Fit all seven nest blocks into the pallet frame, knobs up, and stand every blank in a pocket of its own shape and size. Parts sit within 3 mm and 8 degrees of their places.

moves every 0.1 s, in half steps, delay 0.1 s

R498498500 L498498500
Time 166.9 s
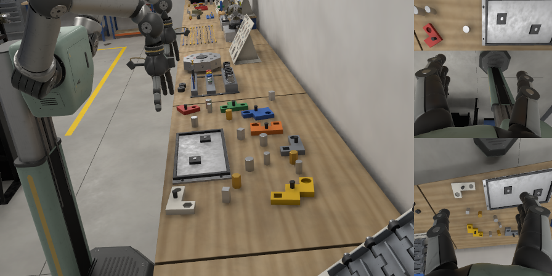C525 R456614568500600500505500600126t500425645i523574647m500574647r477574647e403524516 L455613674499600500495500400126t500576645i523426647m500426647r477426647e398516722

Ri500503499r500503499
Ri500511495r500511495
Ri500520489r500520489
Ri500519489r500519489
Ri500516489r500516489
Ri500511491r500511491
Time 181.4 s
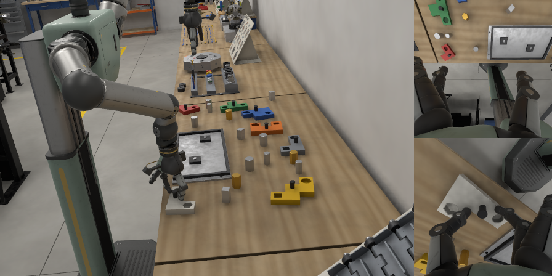C525 R459687539500600500435500576042t500469645i523603629m500528646r477603629e419577490 L482602684499600500495500400126t500576645i523398629m500426647r477398629e425505732

Rt500505500m500495500
Rt500505500m500495500
Rt500505500m500495500
Rt500505500m500495500
Rt500505500m500495500
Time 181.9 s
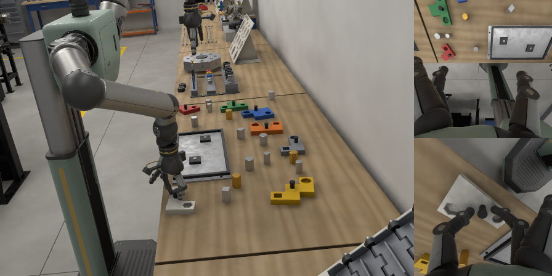C525 R459687539500600500435500576027t500476645i523603629m500521646r477603629e419577490 L482602684499600500495500400126t500576645i523398629m500426647r477398629e425505732

Rt500505500m500495500
Rt500505500m500495500
Rt500504500m500495500
Rt500504500m500495500
Rt500504500m500495500
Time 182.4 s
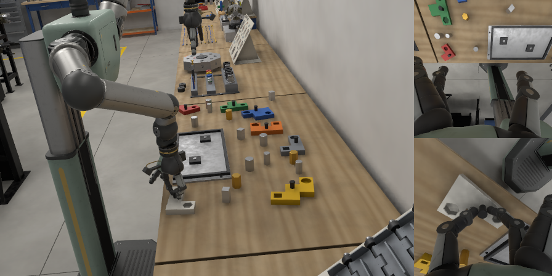C525 R459687539500600500435500576013t500483645i523603629m500514647r477603629e419577490 L482602684499600500495500400126t500576645i523398629m500426647r477398629e425505732

Rt500501500m500499500
Rt500509496i500497502m500485493r500497502
Rt500518491i500494505m500472484r500494505
Rt500525487i500494505m500464477r500494505
Rt500524488i500494505r500494505
Ri500494505r500494505
Ri500493505r500493505
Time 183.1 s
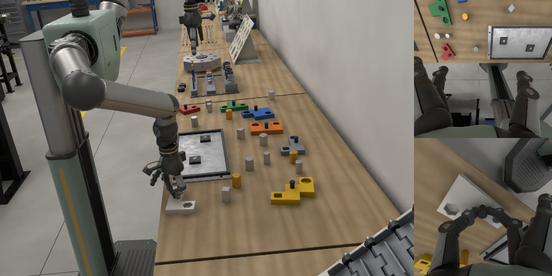C525 R459687539499600500435499576009t500485644i523595635m500511646r477595635e419577490 L482602684499600500495500400126t500576645i523398629m500426647r477398629e425505732

Ri500493504r500493504
Ri500493504r500493504
Ri500493504r500493504
R498494500i500493504r500493504
R498490500t500518491i500493504m500472484r500493504
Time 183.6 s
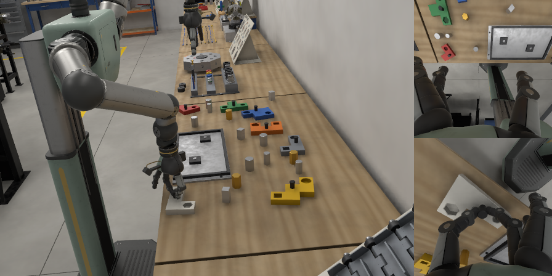C525 R459687539499600500435499576008t500485644i523584642m500511646r477584642e419577490 L482602684499600500495500400126t500576645i523398629m500426647r477398629e425505732

R496482500t500512495i500494503m500480491r500494503e500488500
R496472502t500510496m500483493
R499460506t500511495m500481491
R499452514500498500500t500514494m500477489
R501454530t500517492i500499500m500474486
